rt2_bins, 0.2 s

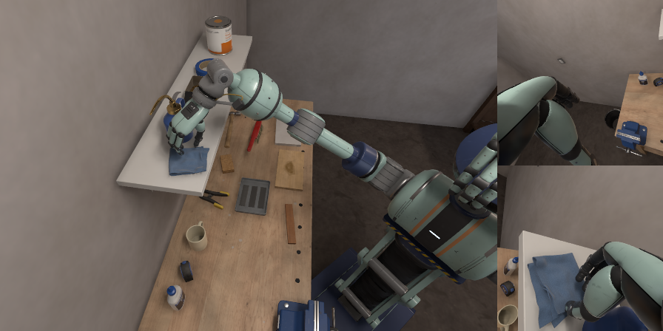R 599 -566 588, 7 -18 -98, 99 11 5, 30, tips 19 26 124, 21 75 125, 4 66 125, -13 63 122. L 313 -32 790, 0 0 -100, -100 0 0, 96, tips 15 12 123, 21 -106 124, 4 -106 125, -13 -107 122. Camera 784 -28 1144, -38 -52 -76, -81 59 0

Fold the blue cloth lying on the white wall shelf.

0 128 127 129 127 129 125 176 128 128 128 128 128 128 128 128 128 128 128 128 128 128 128 128 128 128 0 128 128 128 128 128 128 128 128 128 128 128 128
